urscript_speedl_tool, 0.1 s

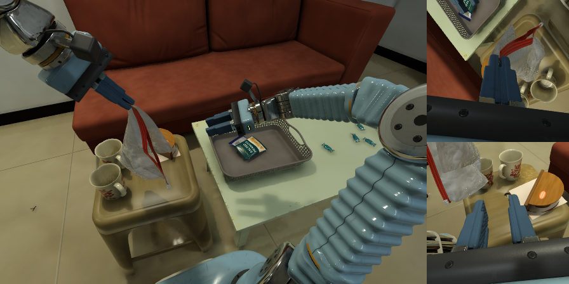R -7 388 450, -93 36 -2, -4 -5 100, 30. L -176 224 338, 40 87 30, -51 48 -71, 1. Camera 1061, 0 71 71, 100 0 0

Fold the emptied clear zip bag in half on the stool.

speedl(in_tool([0.032, 0.003, -0.024, 0.05, -0.03, 0.09]), a=5) # right
rq_move(175) # right
speedl(in_tool([0.000, 0.000, 0.000, 0.00, 0.00, 0.00]), a=5) # left
rq_move(255) # left
